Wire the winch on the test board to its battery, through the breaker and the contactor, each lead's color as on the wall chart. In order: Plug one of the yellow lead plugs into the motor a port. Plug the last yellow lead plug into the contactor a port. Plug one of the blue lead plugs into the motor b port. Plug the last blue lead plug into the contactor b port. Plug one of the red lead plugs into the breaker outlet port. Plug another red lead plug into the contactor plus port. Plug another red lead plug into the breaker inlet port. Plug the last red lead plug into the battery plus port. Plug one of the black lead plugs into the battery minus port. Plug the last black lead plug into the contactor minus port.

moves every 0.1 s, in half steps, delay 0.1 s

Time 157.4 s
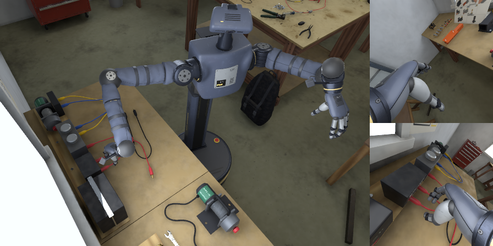C552 R426785414490599491432499573032t515523624i524570625m506570625r490540566l479539560e429700466 L644696407500600500465500594096t515512623i521394624m504394625r487393622l472396602e674698481

R550500511502466499500
R550500511501466497500
R549500510502466496500
R549500507503466498500
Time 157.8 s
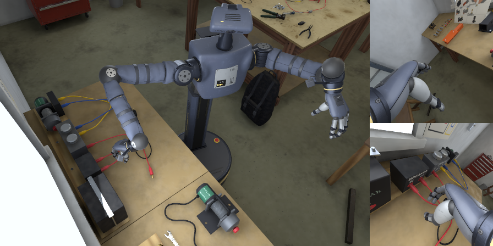C552 R437785417494599490415500553032t515523624i524570625m506570625r490540566l479539560e429697468 L644696408500600500465500594096t515512623i521394624m504394625r487393622l472396602e674698481

R549502503502466499500
R547504499502466499500
R544506499502466499500
R542512500502466499500
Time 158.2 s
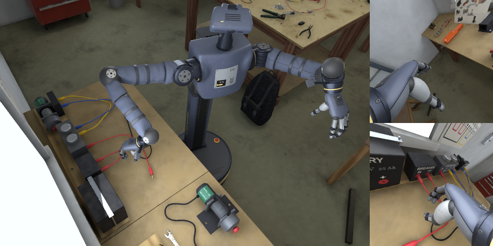C552 R448785417497600491404499529032t515523624i524570625m506570625r490540566l479539560e429698467 L644696408500600500465500594096t515512623i521394624m504394625r487393622l472396602e674698481

R543516497500466500500
R545520496500466500500
R546524498502466499500
R542528495502466499500
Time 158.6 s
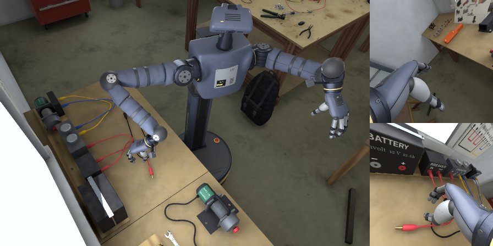C552 R458789416499600491400499502032t515523624i524570625m506570625r490540566l479539560e430702465 L644696408500600500465500594096t515512623i521394624m504394625r487393622l472396602e674698481

R538532493500466500500
R535532492500468500500
R531530490500470500500
R525526491500476500500
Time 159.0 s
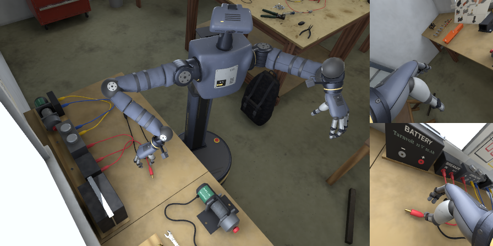C552 R466796415501600492403500477032t515523624i524570625m506570625r490540566l479539560e430710462 L644696408500600500465500594096t515512623i521394624m504394625r487393622l472396602e674698481

R517522494500482500500
R511516495500488500500
R508508497500492500500
hold
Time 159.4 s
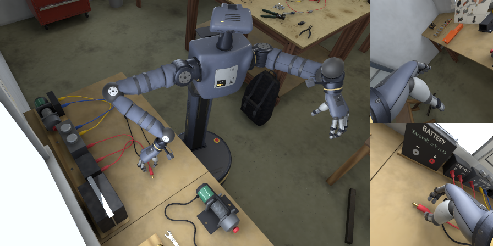C552 R470800413502600493406500465032t515523624i524570625m506570625r490540566l479539560e431715461 L644696408500600500465500594096t515512623i521394624m504394625r487393622l472396602e674698481

R500500500
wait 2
R500504500
R502510499500502500500
R503516501
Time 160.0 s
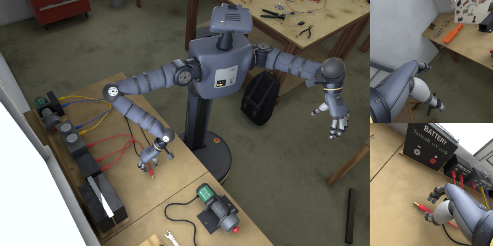C552 R470801413502600493407500464032t515523624i524570625m506570625r490540566l479539560e431716460 L644696408500600500465500594096t515512623i521394624m504394625r487393622l472396602e674698481

R502520503500502500500
R500524504
R499522503500502500500
R500516500
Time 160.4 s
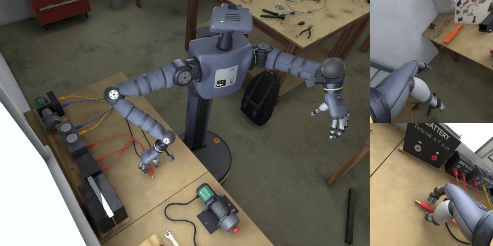C552 R471805414502600493406500465032t515523624i524570625m506570625r490540566l479539560e431720460 L644696408500600500465500594096t515512623i521394624m504394625r487393622l472396602e674698481

R500508500
R500502500
hold
hold
R501500497t500505500i500495500m500496500
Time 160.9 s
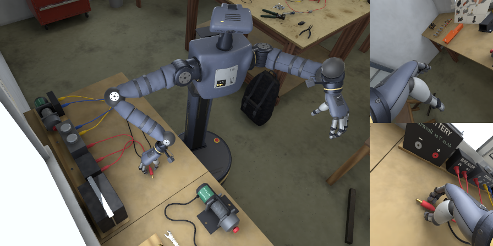C552 R471808414502600493406500466032t515523624i524570625m506570625r490540566l479539560e432721460 L644696408500600500465500594096t515512623i521394624m504394625r487393622l472396602e674698481

hold
Rt500505500i500495500m500496500
Rt500504500i500495500m500496500
Rt500504500i500495500m500496500
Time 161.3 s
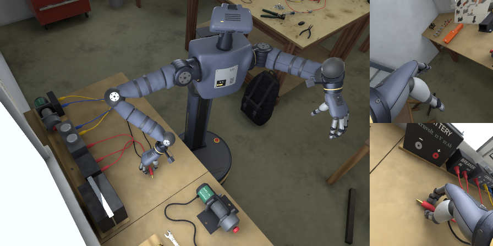C552 R471808413502600493406500466022t515528624i524565625m506566625r490540566l479539560e432722459 L644696408500600500465500594096t515512623i521394624m504394625r487393622l472396602e674698481

Rt500504500i500495500m500496500
Rt500504500i500495500m500496500
Rt499500500i500499500m500496500
Rt500499500m500496501
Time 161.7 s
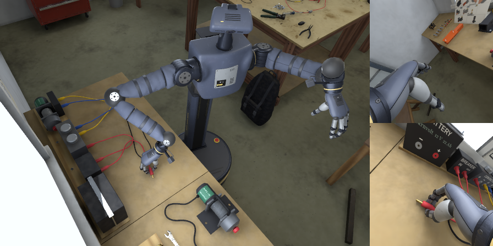C552 R471808413502600493406500466015t515531625i524560626m506561625r490540566l479539560e432722459 L644696408500600500465500594096t515512623i521394624m504394625r487393622l472396602e674698481

Rt500503499i499497499m500500499
Rt501510498i499494499m500499499r500500499l500500499
Rt501516496i499492498m500496498r500500497l501500497
Rt501517494i499491497m500493497
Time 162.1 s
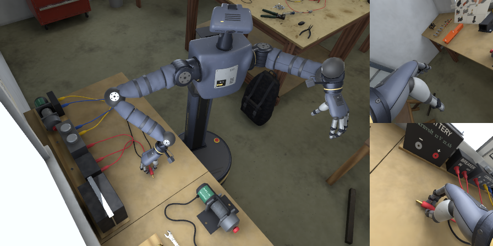C552 R471808413502600493406500466013t515532624i524560626m506561625r490540566l479539559e432722459 L644696408500600500465500594096t515512623i521394624m504394625r487393622l472396602e674698481

Rt501515495r500500497l501500497
Rt502515495i498490496m499492496r500500497l500500497
Rm499492497
Ri498490497r500500497l500500498
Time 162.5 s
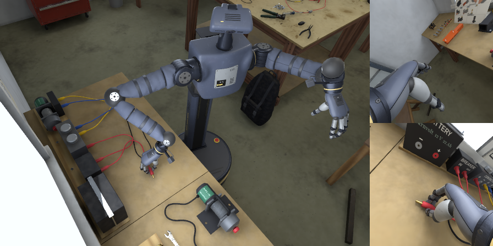C552 R471808413502600493406500466011t515534624i524559626m506560625r490540562l479539555e432722459 L644696408500600500465500594096t515512623i521394624m504394625r487393622l472396602e674698481

Rr500501497l500501498
hold
R500498500r500501497l500501498
R500494500
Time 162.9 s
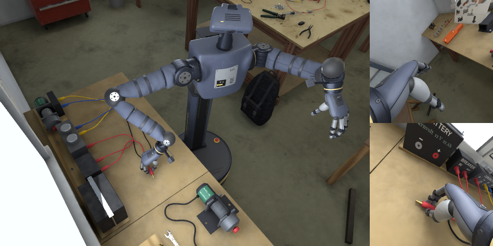C552 R471808413502600493406500466011t515533624i524559626m506560625r490541559l479540553e432722459 L644696408500600500465500594096t515512623i521394624m504394625r487393622l472396602e674698481

R499488498500502500500
R498476497500504500500r500501499l500501499
R497466495500506500500
R494460494500510500500
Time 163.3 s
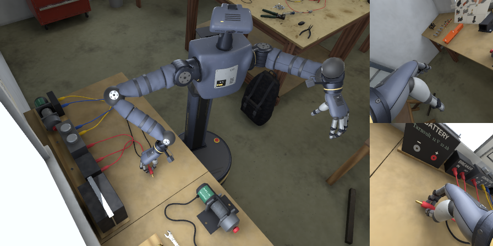C552 R470804413502600493405500468011t515533624i524559626m506560625r490542557l478541551e431720460 L644696408500600500465500594096t515512623i521394624m504394625r487393622l472396602e674698481

R490458495500516500500
R487468494500524500500
R488480491500530500500
R488488489502534499500
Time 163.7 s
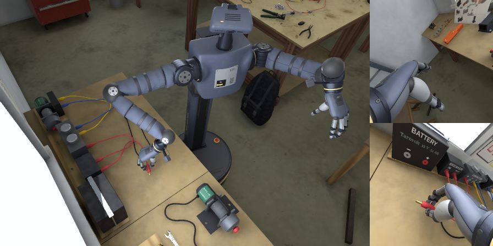C552 R468796411501600492402500483011t515533624i524559626m506560625r490542556l478541551e431716460 L644696408500600500465500594096t515512623i521394624m504394625r487393622l472396602e674698481

R487490487500534500500
R486490485500534500500
R486490485501534502500
R486492485501534502500
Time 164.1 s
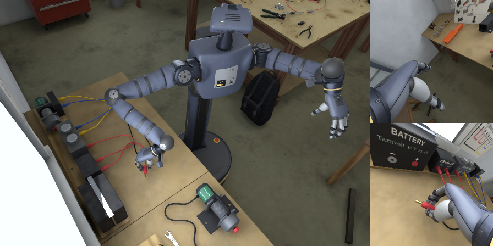C552 R465794408499600492400500509011t515533624i524559626m506560625r490542556l478541551e432720458 L644696408500600500465500594096t515512623i521394624m504394625r487393622l472396602e674698481

R485494483500534500500
R484498482500534500500t504515495i498490496r500501499
R484500482500534500500
R483502485500534500500
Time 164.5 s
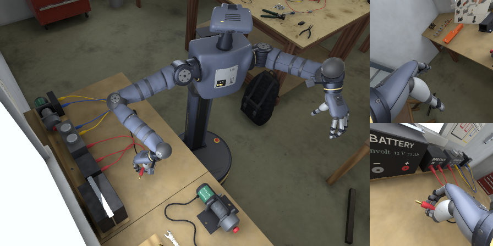C552 R461793405497600493406500535011t515533624i524559626m506560625r490543556l478541551e434725456 L644696408500600500465500594096t515512623i521394624m504394625r487393622l472396602e674698481

R483502485500534500500
R483502485500534500500
R482502486500534500500
R482504486498534501500e509504485
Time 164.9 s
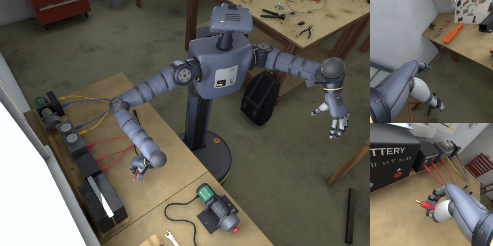C552 R457793401496600494419500558011t515533624i524559626m506560625r490543556l478541551e436730453 L644696408500600500465500594096t515512623i521394624m504394625r487393622l472396602e674698481

R483506485498534501500e509496480
R484506486500530500500
R485506488500528500500e510502486
R486506490500524500500
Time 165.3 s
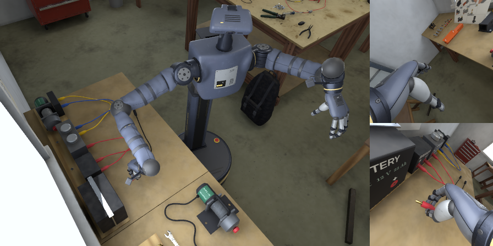C552 R453795398494600495435500576011t515533624i524559626m506560625r490543556l478541551e439731450 L644696407500600500465500594096t515512623i521394624m504394625r487393622l472396602e674698481

R489506493500518500500
R493504497500512500500
R498502497500506500500
R499500498500504500500
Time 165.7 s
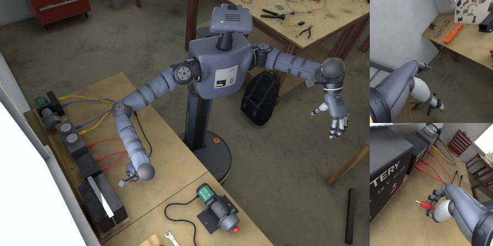C552 R451796397494600496445500584011t515533624i525558626m506560625r490543556l478541551e440731448 L644696408500600500465500594096t515512623i521394624m504394625r487393622l472396602e674698481

R500500500
hold
hold
hold
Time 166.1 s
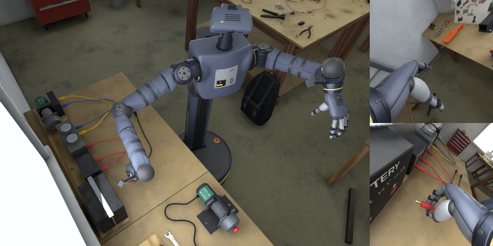C552 R451796396494600496446500584011t515533624i525558626m506560625r490543556l478541551e440732448 L644696408500600500465500594096t515512623i521394624m504394625r487393622l472396602e674698481

hold
hold
hold
R493500497499500498500
R488500491495500496500
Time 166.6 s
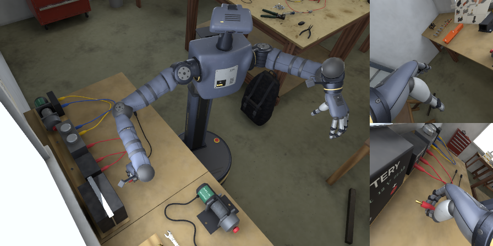C552 R451796396494600496446500584011t516533624i525558626m506560625r490543556l478541551e440732448 L644696408500600500465500594096t515512623i521394624m504394625r487393622l472396602e674698481

R478500488492502495500
R472500485490502495500
R471500483489502493500i497489496
R469500481490504492500
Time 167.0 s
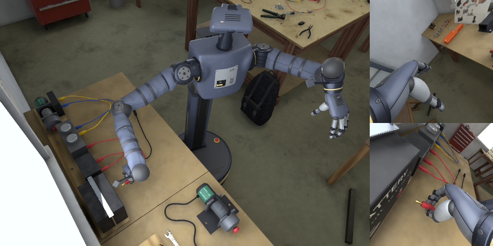C552 R447796393497600491447506585011t516533624i525558626m506560625r490543556l478541551e439730449 L644696408500600500465500594096t515512623i521394624m504394625r487393622l472396602e674698481

R471500480491502494500
R474498481
R482498486
R489500490
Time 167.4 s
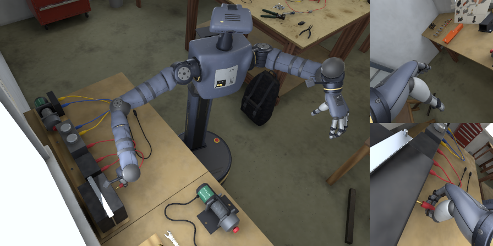C552 R441796389501599485449513585011t516533624i524558626m506560625r490543556l478541551e438729450 L644696408500600500465500594096t515512623i521394624m504394625r487393622l472396602e674698481

R495500496500502500500
hold
hold
R499500498
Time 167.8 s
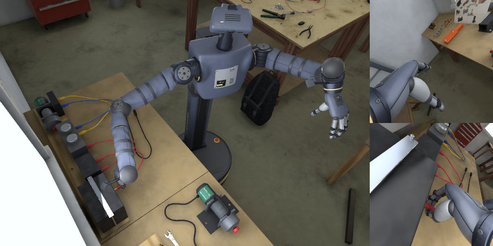C552 R439796388501599485449513585011t516533624i524558626m506560625r490543556l478541551e439729449 L644696408500600500465500594096t515512623i521394624m504394625r487393622l472396602e674698481

R498500497
R494500494
R494500494
R494500494
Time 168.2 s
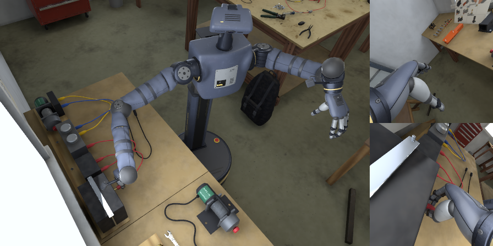C552 R438796387501599485449513585011t516533624i524558626m506560625r490543556l478541551e439730449 L644696408500600500465500594096t515512623i521394624m504394625r487393622l472396602e674698481

hold
R497498499
hold
hold
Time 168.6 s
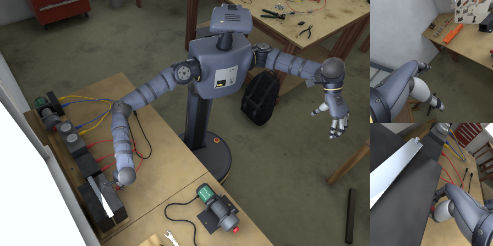C552 R438796386501599485449513585011t515533624i524558626m506560625r490543556l478541551e440730448 L644696408500600500465500594096t515512623i521394624m504394625r487393622l472396602e674698481

hold
R496500498t504523492i497485494m499489494r499500500
R495500496t505530487i497482492m499485492
R493500497497498499500t505531487i497482492
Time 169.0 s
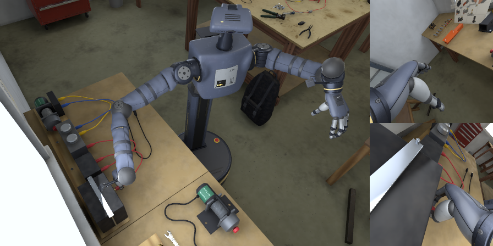C552 R437796386501599485449513585010t515533624i523558625m506559625r490543556l478541551e440730448 L645696408500600500465500594096t515512623i521394624m504394625r487393622l472396602e674698481

R491500496493498500500
R490500495489496497500
R489500493489496497500
R490500492491496501500
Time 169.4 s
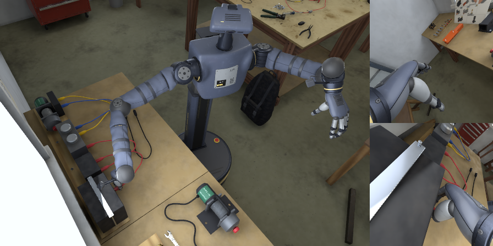C552 R436796385503598480447519583010t515534624i525558625m506559624r489543556l478541551e438728450 L645696408500600500465500594096t515512623i521394624m504394625r487393622l472396602e674698481

R492500491495496503500
R491502489503498505500
R490500487510500508500
R489500486512500511500
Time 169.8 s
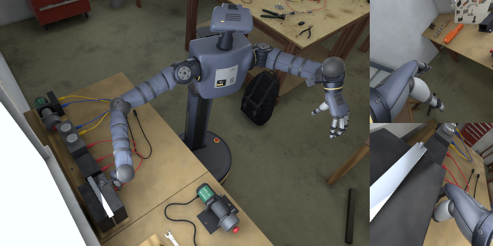C552 R435796385501598481445517582010t515534624i524558625m505559624r489543556l478541551e438728450 L645696408500600500465500594096t515512623i521394624m504394625r487393622l472396602e674698481

R488502484511500510500
R489502486503500505500t506531486i496481491m500486493
R488502489496500500500
R486502490492500498500t504532485i496483493
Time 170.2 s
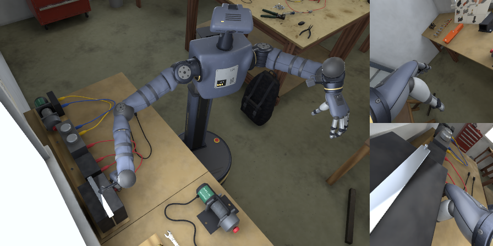C552 R434796384497599487445510583010t515534624i525558625m506559624r489543556l478541551e442732446 L645696408500600500465500594096t515512623i521394624m504394625r487393622l472396602e674698481

R484502489492500498500
R485502488494500499500
hold
hold
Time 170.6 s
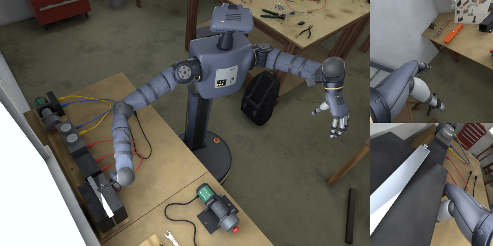C552 R434796384499599484445513583010t514534624i524559626m506560624r489543556l478541551e440731447 L645696408500600500465500594096t515512623i521394624m504394625r487393622l472396602e674698481

R488502491
R489504493
R491504494
R495502496
R497502499
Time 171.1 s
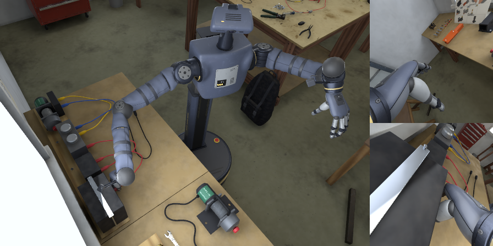C552 R434796384499599483445514583010t514534624i524559626m506560624r489543556l478541551e440730448 L645696408500600500465500594096t515512623i521394624m504394625r487393622l472396602e674698481

R500502500
R500500500
R501500502
hold
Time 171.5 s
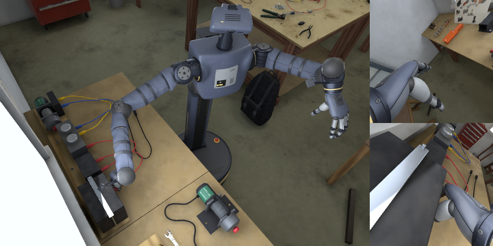C552 R434796384499598483445514583010t515534624i524559626m506559624r489543556l478541551e440730448 L645696408500600500465500594096t515512623i521394624m504394625r487393622l472396602e674698481

hold
Rt501517494i498491497m499493497
Rt499500500i500499500m500499500
Rt500499500i500501500m500501500
Rt500498500i500503500m500503500
R502500499t500497500i500504500m500504500
Rt500493499i500509499m500508500r500499502l500499501
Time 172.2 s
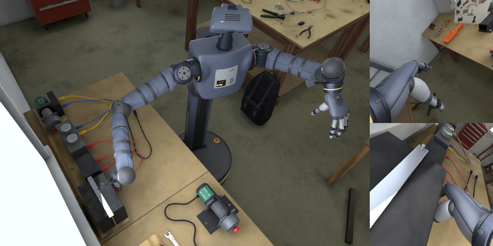C552 R434796384499598482445514583015t515531625i524560626m506561625r489543556l478541551e439730448 L644696408500600500465500594096t515512623i521394624m504394625r487393622l472396602e674698481

Rt500490500i500510500m500509501r501497503l501497503
Rt500493500r500498506l501498505
Rr500499504
Rr500500503
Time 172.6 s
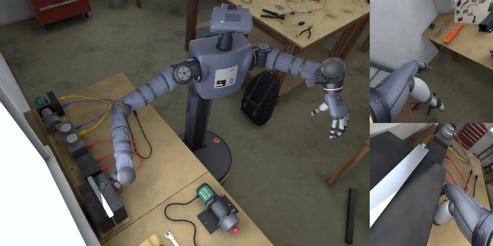C552 R435796384499598482445514582033t515523624i524571626m506570625r490540559l479539554e439730448 L644696408500600500465500594096t515512623i521394624m504394625r487393622l472396602e674698481

Rr500500502l500500502
Rr500500502
R501496502r500500502l500500502
R501488502r500500502l500500502
R502478503r500500502
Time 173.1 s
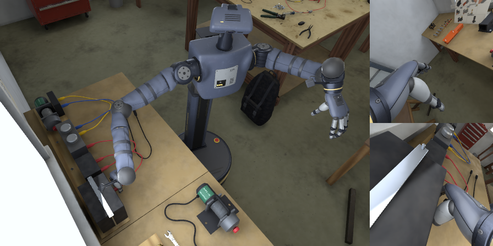C552 R435796384499598482445514582035t515522624i524572626m506571626r490540564l479539557e439730448 L644696408500600500465500594096t515512623i521394624m504394625r487393622l472396602e674698481

R506466506r500500502
R512462509l500500501
R516464511
R515474512
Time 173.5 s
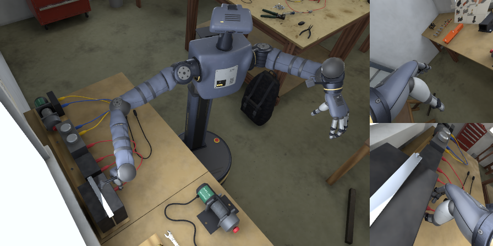C552 R436789385499598482445514582035t515522624i524572626m506571626r490540566l478539559e438727450 L644696408500600500465500594096t515512623i521394624m504394625r487393622l472396602e674698481

R511484510
R506492506
hold
hold
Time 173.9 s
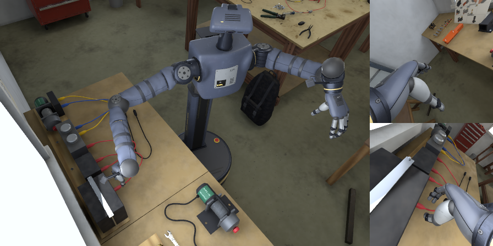C552 R439785387498598482445514582035t515522624i524572626m506571626r490540566l478539560e437725451 L644696408500600500465500594096t515512623i521394624m504394625r487393622l472396602e674698481

R501498509500502500500
R500496519502506499500
R497496533502514499500
R495494545503520501500
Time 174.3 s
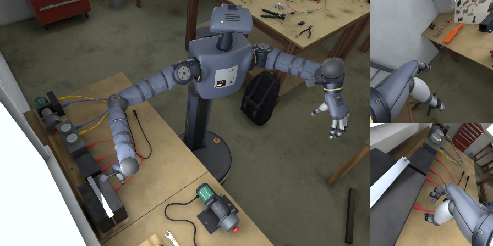C552 R439785390498599483448514584035t515522624i524572626m506571626r490540566l478539560e436724452 L644696407500600500465500594096t515512623i521394624m504394625r487393622l472396602e674698481

R494494558504524500500
R490498567506528499500
R492496574507532500500
R494492577507534500500
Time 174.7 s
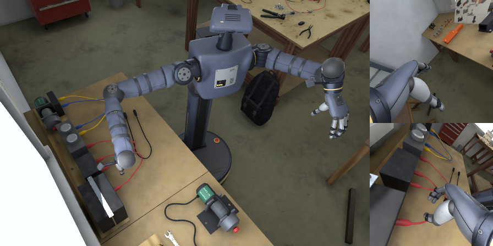C552 R437784404495599487466511593035t515522624i524572626m506571626r490540566l478539560e432716459 L644696408500600500465500594096t515512623i521394624m504394625r487393622l472396602e674698481

R494492581506534499500
R492494582506536499500e489444542
R490496582508536497500
R487496581508534497500
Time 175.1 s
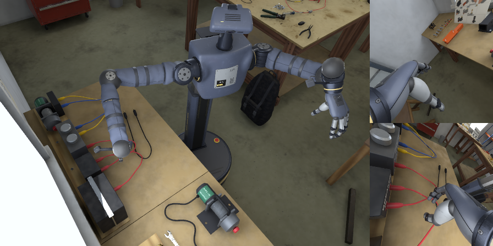C552 R435783422492599493492506599035t515522624i524572626m506571626r490540566l478539560e429702467 L645696408500600500465500594096t515512623i521394624m504394625r487393622l472396602e674698481

R489498585507534500500
R494498581507534500500
R495498579506534499500
R493498575504534500500
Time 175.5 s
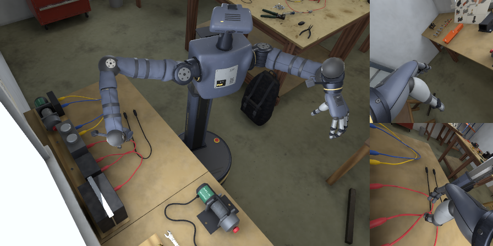C552 R433782440491600500518501598035t515522624i524572626m506571626r490540566l478539560e428691476 L644696408500600500465500594096t515512623i521394624m504394625r487393622l472396602e674698481

R490502575503534498500
R490508575502536499500
R489512577500536500500
R488514578499534498500
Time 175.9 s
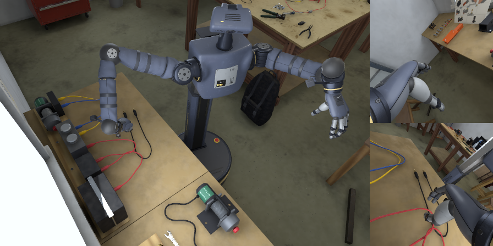C552 R432784457492600504544500590035t515522624i524572626m506571626r490540566l478539560e430682484 L644696408500600500465500594096t515512623i521394624m504394625r487393622l472396602e674698481

R489518580499534498500e507484541
R489522580502534499500
R490524579502534499500
R491524576500534500500
